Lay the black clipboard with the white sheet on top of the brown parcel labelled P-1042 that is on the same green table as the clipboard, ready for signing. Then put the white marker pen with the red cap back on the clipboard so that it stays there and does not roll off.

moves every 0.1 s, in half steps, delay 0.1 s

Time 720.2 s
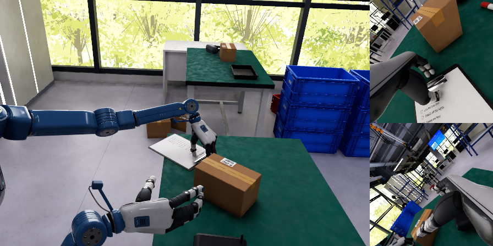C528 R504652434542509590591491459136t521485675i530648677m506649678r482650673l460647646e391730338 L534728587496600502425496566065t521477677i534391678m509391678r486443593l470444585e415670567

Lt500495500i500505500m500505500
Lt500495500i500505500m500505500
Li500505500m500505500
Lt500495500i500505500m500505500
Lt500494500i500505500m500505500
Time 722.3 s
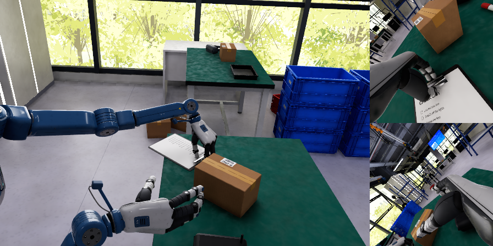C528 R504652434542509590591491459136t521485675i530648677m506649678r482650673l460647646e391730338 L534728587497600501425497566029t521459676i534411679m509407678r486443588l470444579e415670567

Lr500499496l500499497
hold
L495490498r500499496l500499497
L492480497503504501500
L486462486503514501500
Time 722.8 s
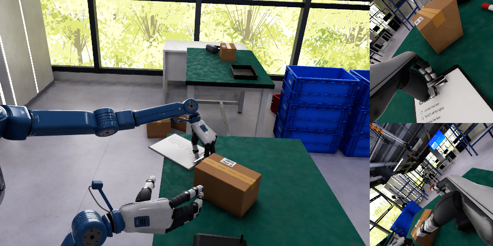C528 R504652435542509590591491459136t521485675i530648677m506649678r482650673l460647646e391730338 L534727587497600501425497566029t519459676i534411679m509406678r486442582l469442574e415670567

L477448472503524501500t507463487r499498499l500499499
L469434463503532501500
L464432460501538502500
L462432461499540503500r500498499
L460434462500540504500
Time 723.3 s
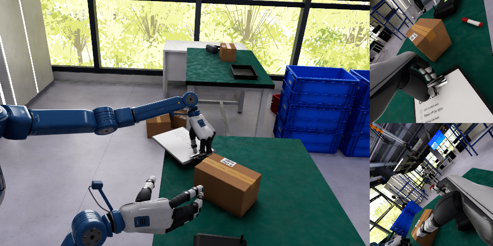C528 R504652434542509590591491459136t521485675i530648677m506649678r482650673l460647646e391730338 L528714580499600503443497582029t520459676i534411679m509406678r486440580l469441573e413668570

L459436464500540504500
L459434464500542504500
L459434464500540504500
L457434467500540504500
L458436469500540504500
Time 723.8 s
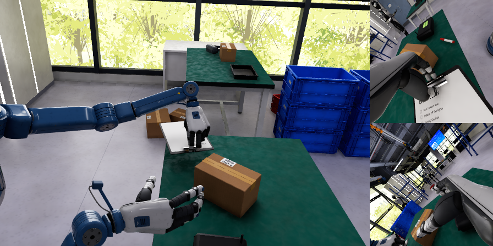C528 R504652435542509590591491459136t521485675i530648677m506649678r482650673l460647646e391730338 L518699572500600504476496597029t520459676i534411679m509406678r486439580l469441572e414664571

L459436471501540502500e516454498
L463438469501540502500e510446503
L463442471501540504500e513438501
L466446468500540504500e518438495
L469452465499540503500e511428502
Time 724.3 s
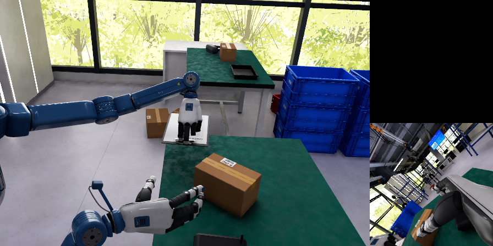C528 R504652435542509590591491459136t521485675i530648677m506649678r482650673l460647646e391730338 L510686566501600504508496600029t520459676i534411679m509406678r486439580l469441572e414656573

L472458466499540503500e507422502
L475462467501540502500t508463487e511420496
L477472468501540502500e513430489
Re501494502 L481476467501540502500e515432484
L483484468500538500500e520434480
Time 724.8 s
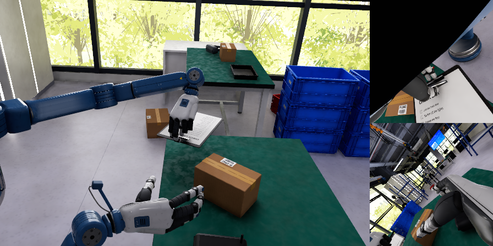C528 R504652434542509590591491459136t521485675i530648677m506649678r482650673l460647646e391729338 L504678558502600504543496590029t520459676i534411679m509407678r486439580l469441572e414639576

L485488472500538500500e522438474
L488490475500540500500e524440467
L489492476500540500500e524440463
L492492479502540499500e527440458
L495492482502540499500e526440451
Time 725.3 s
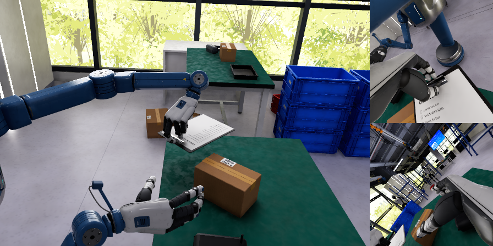C528 R504652434542509590591491459136t521485675i530648677m506649678r482650673l460647646e391730338 L500677550502600502574497567029t521459676i534411679m509407678r486439580l469441572e416620571

L498490484502540499500e529442446
L501490485502538499500e530448444
L503492486504538499500e531456441
L506494489504540499500e532460437
L511496489504540499500e533468434
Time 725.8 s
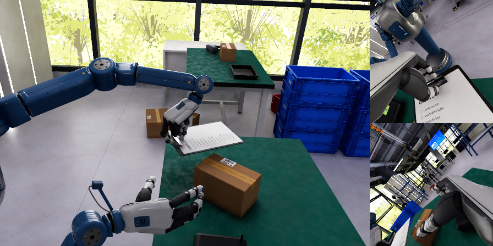C528 R504652434542509590591491459136t521485675i530648677m506649678r482650673l460647646e391730338 L501676547503600501593497537029t521459676i534411679m509407678r486439580l469441572e421606559

L515494490502540499500e532476432
L517496489502540499500e533486434
L520496490504540499500e530494439
L524496491503540497500e529498442
L526498490503540497500e532504443
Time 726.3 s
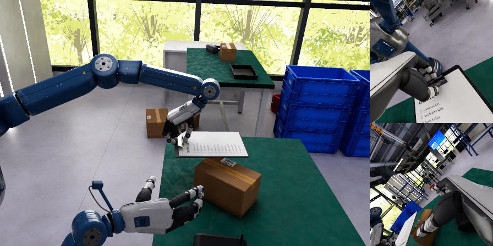C528 R504652434542509590591491459136t521485675i530648677m506649678r482650673l460647646e391730338 L506676545503600499600497501029t521459676i534411679m509407678r486439580l469441572e427601546

L531500490503540497500e530512444
L534504489503540497500
L537506490503540497500
L539510490503540497500e531538458
L541516491503540497500e528546461
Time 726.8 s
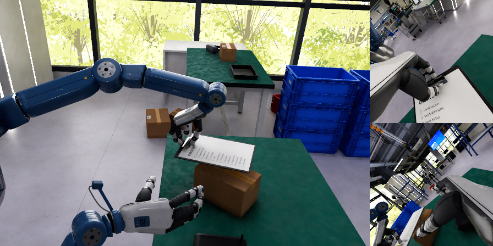C528 R504652434542509590591491459136t521485675i530648677m506649678r482650673l460647646e391730338 L514677544502600498595497470029t521459676i534411679m509407678r486439580l469441572e431602537

L541522495501540497500
L539528496500536496500
L535530495502530495500
L522532491502518495500e517544478
L510530488
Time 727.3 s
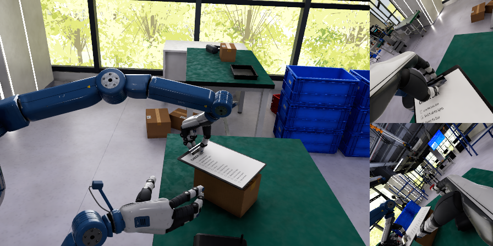C528 R504652434542509590591491459136t521485675i530648677m506649678r482650673l460647646e391730338 L526685543501600498579498439029t521459676i534411679m509407678r486439580l469441572e437612528

L501520491
Lt509463487i496524491m499520491
hold
hold
L495498498499500496500
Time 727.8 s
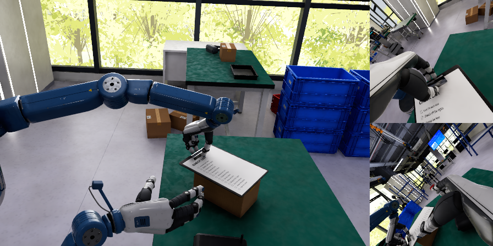C528 R504652434542509590591491459136t521485675i530648677m506649678r482650673l460647646e391729338 L527688541502600498579497438029t522460676i534411679m509407678r486439580l469441572e437614529

L495500498
L496504500
L497504499
L497506497497500499500
L497506497
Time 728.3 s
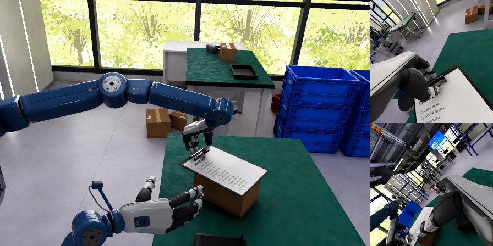C528 R504652434542509590591491459136t521485675i530648677m506649678r482650673l460647646e391729338 L527690541503600498578497438029t522460676i534411679m509407678r486439580l469441572e437614529

L495508498
L495508498
L495506498
L495496498
hold
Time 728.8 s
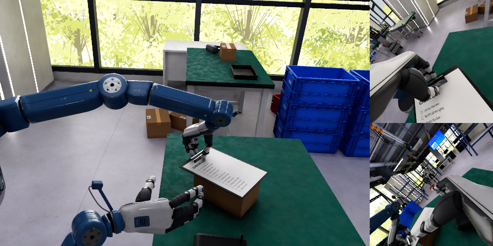C528 R504652434542509590591491459136t521485675i530648677m506649678r482650673l460647646e391729338 L527692541503600498578496438029t522460676i534411679m509407678r486439580l469441572e437615530

hold
hold
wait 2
L496496500500500500500t505473492i497517494m499514494
Lt501492499i499505499m500504499
Lt500501500i500499500m500499500
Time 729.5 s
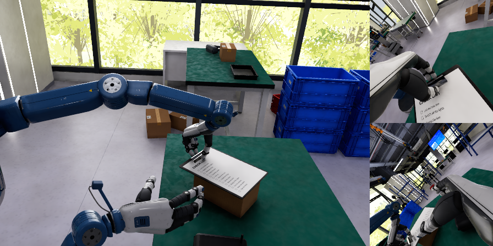C528 R504652434542509590591491459136t521485675i530648677m506649678r482650673l460647646e391729338 L527692541503600498578497438029t522460676i534411679m509407678r486439580l469441572e437615529

hold
Lt501501500i500498500m500499500
L496498500m500498500
Lt501503500i500495500m500496500
Lt500504500i500491500m500495500r500501502l500501502
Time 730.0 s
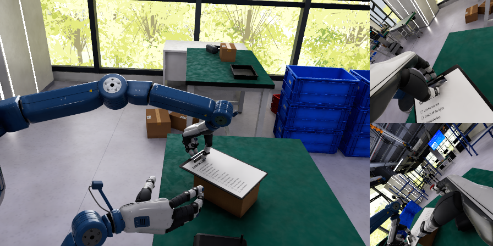C528 R504652434542509590591491459136t521485675i530648677m506649678r482650673l460647646e391729338 L527692541503600498578496438035t522463677i534409679m509404678r486439580l469441572e437615530

Lt500503500i500490499m500497500r500500505l500501505
Lt499500500i500496499m501500500r500502506l501502505
L497492497t499501500m500501500r500503510l501503508
L497476497t500504500i500498500m500497500l501502506
L495454498t500507500i500494500m500493500r500502506l501501505
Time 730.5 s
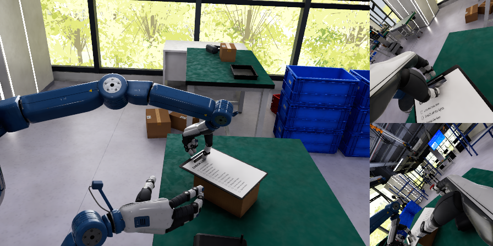C528 R504652434542509590591491459136t521485675i530648677m506649678r482650673l460647646e391729338 L527691541503600498578496438042t521465677i534401678m509402678r486442589l469444580e437615530

L495426498m500493500r500500503
L493418498r500500502l501500502
L495442498
hold
hold
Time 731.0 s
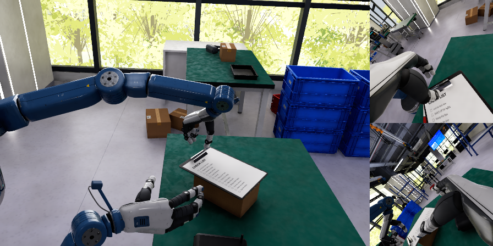C528 R503652434542509590591491459136t521485675i530648677m506649678r482650673l460647646e391729338 L527676541503600497578496438055t521472677i534395678m509395678r486443593l470444584e436609528

hold
hold
hold
L491494499
hold
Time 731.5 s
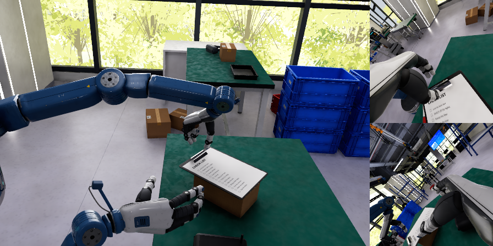C528 R504652434542509590591491459136t521485675i530648677m506649678r482650673l460647646e391729338 L527677541503600498578496438056t521472677i534395678m509395678r486443593l470444584e436609528

hold
L496498500
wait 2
Lt500502500i499497501m500502499
Lt500512502i497485503m499518490
Lt500527502i494475503m498535467
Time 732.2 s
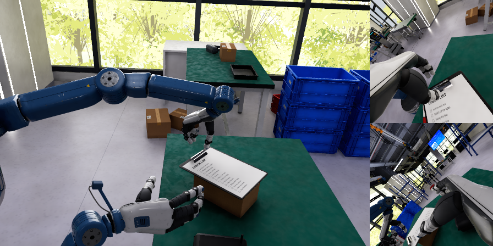C528 R504652434542509590591491459136t521485675i530648677m506649678r482650673l460647646e391729338 L527677541503600498578496438057t521473677i533393678m509396677r486443593l470444584e436609528

Lt500535500i490466499m499540441
Lt501530497i492471495m501525445
Lt500519496i493483495
Li497494498m501500485
Lt500504499
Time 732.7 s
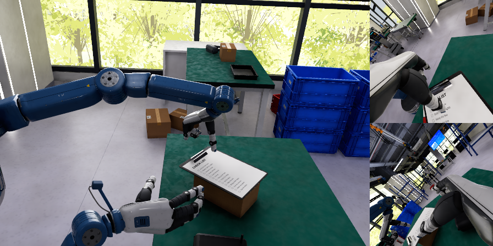C528 R504652434542509590591491459136t521485675i530648677m506649678r482650673l460647646e391729338 L527677541503600498578496438096t521515675i522356678m509439610r486443593l470444584e436609528

Lm500499495
Lt500494501i500501500m500500498
L486498486499508498500t500489502i500505502
L475502469496518495500t500488501i500508501
L463502454495528493500t500489500i500510501
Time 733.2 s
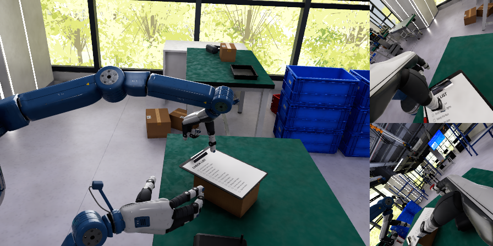C528 R504652434542509590591491459136t521485675i530648677m506649678r482650673l460647646e391729338 L525678539504600497575495434087t522506677i522357678m509438605r486443593l470444584e433605534

L456502446493534492500t500490500i500510500
L453502439493536492500t500490500i500510500
L450504431492540490500t500489500i500510500e465462543
L447504422492544490500t500489500i500510500e463466542
L441506418491548488500t500489500i500510500e461470545
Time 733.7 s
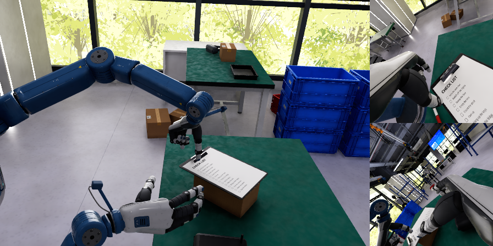C528 R504652434542509590591491459136t521485675i530648677m506649678r482650673l460647646e391729338 L516679524511599491551486415065t522491677i522373678m509438605r486443594l470444584e424594546

L437506413491552486500t500490499i500511500e461476545
L438512415492554484500t500491495i500511497e464488546
L443518419493554481500t500491489i500511491e475522552
L452528430495552481500t500491484i500510485e479534553
L461538442497552480500t500496490i502509482
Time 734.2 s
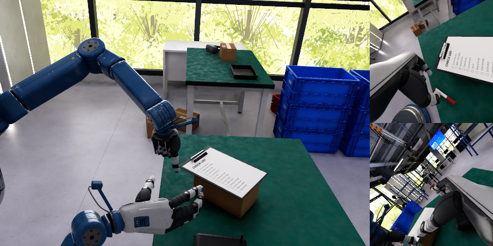C528 R504652434542509590591491459136t521485675i530648677m506649678r482650673l460647646e391729338 L501682502519596479504478403039t522475669i522391672m509438605r486443594l470444584e413589560

L470546454496550478500t501497492i501504491
L477554462496550478500t501495493i501504494
L486564473497548475500t502492493i500501501
L494572483499546475500t502486493i501509499m500500497r500500497l500500498e489572549
L500580496498544473500t500501499i500501499m500500501r500501500l500500501e483590558
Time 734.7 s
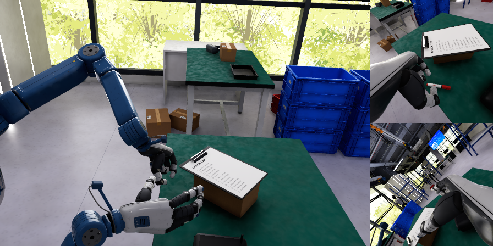C528 R504652434542509590591491459136t521485675i530648677m506649678r482650673l460647646e391729338 L496698491526591467453482413023t524464654i523400659m509438605r486443593l470444584e408600573

L508588505500544472500t499502504i500502499m500500501l500501500
L512594510501544470500t500502502i500500499r500500502l500500501
L516598513501544470500t500501500i500499499
L511582513501534474500
L504548509
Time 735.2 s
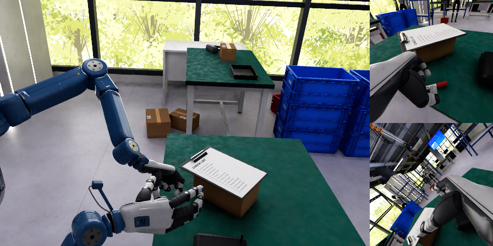C528 R504652435542509590591491459136t521485675i530648677m506649678r482650673l460647646e391729338 L500720492532585458422498437024t523465655i524402657m509438606r486443594l469444584e403621584

L500518504e495536510
L500506500t500501500e498532507
L499510503e500530504
L500506500e500526504
L500508500e501526502
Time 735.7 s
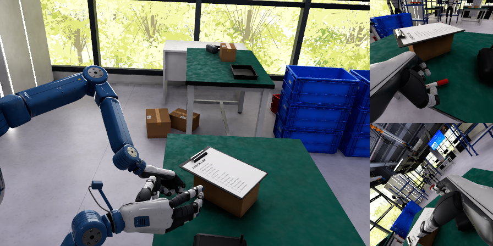C528 R504652434542509590591491459136t521485675i530648677m506649678r482650673l460647646e391729338 L500724493534584457421500438025t523466655i523401656m509438606r486443594l469444584e402627586

L499506498e501526502
L499506498
L497504499
L497504499
L497504499
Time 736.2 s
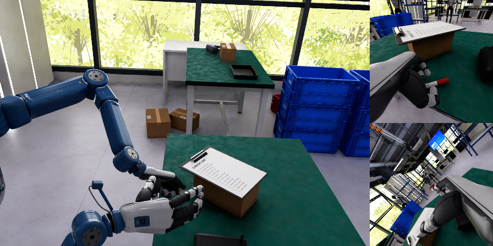C528 R504652434542509590591491459136t521485675i530648677m506649678r482650673l460647646e391730338 L501726493534584457422500438025t523466655i523401656m509438606r486443594l469444584e401631587

hold
L499500498
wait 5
L499498498
L501498497
hold
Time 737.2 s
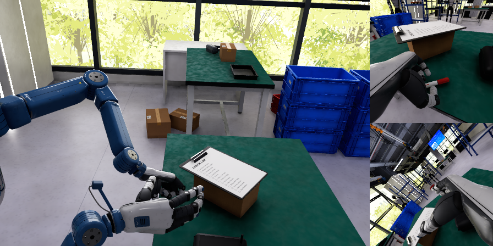C528 R504652434542509590591491459136t521485675i530648677m506649678r482650673l460647646e391730338 L501727493534584457422500438025t523466655i523401656m509438606r486443594l469444584e401632587

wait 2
L499498498
L500502496
L500506496
L502508495
L503506497
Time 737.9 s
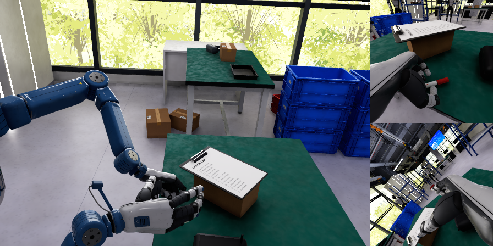C528 R504652434542509590591491459136t521485675i530648677m506649678r482650673l460647646e391730338 L502728493534584457422500438025t523466655i523401656m509438606r486443594l469444584e402633586

L500506496
L497506499
L497508499
L498508501
L497510499
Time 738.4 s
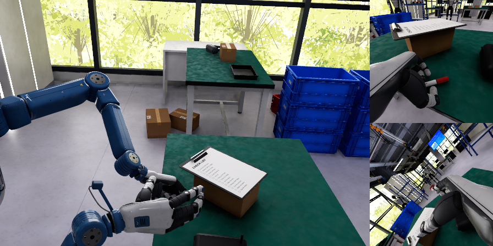C528 R504652434542509590591491459136t521485675i530648677m506649678r482650673l460647646e391730338 L502731492534584457422500438025t523466655i523401656m509438606r486443594l469444584e403634586

L497508499
L497508499
L499508498
L497496499
hold
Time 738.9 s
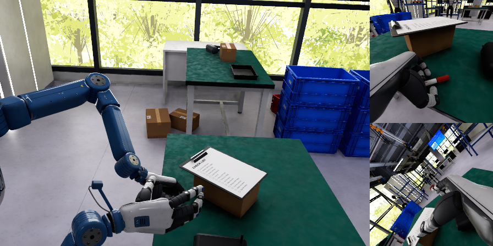C528 R504652434542509590591491459136t521485675i530648677m506649678r482650673l460647646e391730338 L502733492534584457422500438025t523466655i523401656m509438606r486443593l469444584e403635586

hold
hold
hold
hold
L499498496
